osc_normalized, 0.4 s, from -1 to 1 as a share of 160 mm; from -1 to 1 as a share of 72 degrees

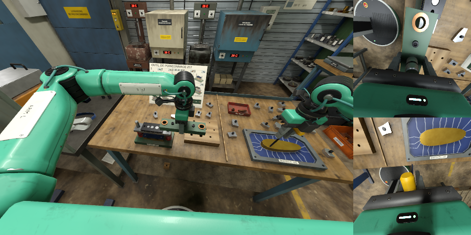R 438 -413 215, 0 1 -100, 0 -100 -1, 19. L 484 -7 195, -1 -1 -100, 99 -10 -1, 56. Base. Head 3 46. Camera 137 1 609, 69 4 -72, 5 -100 0

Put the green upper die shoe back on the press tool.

[0.002, 0.003, 0.000, 0.000, 0.000, 0.000, 0.79, 0.172, 0.518, 0.066, 0.000, 0.000, 0.000, 0.17, 0.000, 0.000, 0.000, 0.000, 0.000]
